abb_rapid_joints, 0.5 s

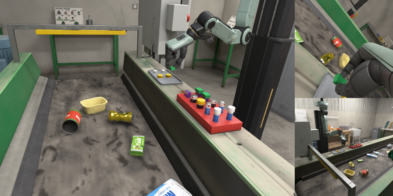R joints -22 -1 112 -25 -76 16, 554 99 300, 7 -23 -97, 100 -1 7, 8, tips 20 36 149, 21 73 150, 9 54 76, -14 52 68. Torso joints 827. Base. Camera 997 1055 590, -29 -86 -41, -95 30 5
MoveAbsJ [-21.5,-1.2,112.0,-25.1,-75.9,16.5], vmax, fine, tool0;
g_MoveTo 8.0;
Set_thumb [19.6,36.5,148.8];
Set_index [21.0,73.3,150.3];
Set_middle [8.6,53.9,75.7];
Set_ring [-14.2,51.8,67.8];
Set_torso [826.8];
Set_base [0.0,0.0,0.0];

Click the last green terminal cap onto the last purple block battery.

MoveAbsJ [-33.9,6.7,104.4,-32.7,-80.9,29.7], vmax, fine, tool0;
g_MoveTo 0.0;
Set_thumb [21.6,53.3,143.8];
Set_index [24.1,57.2,145.1];
Set_middle [8.5,54.0,75.6];
Set_ring [-14.2,51.9,67.8];
Set_base [-0.2,0.0,0.0];
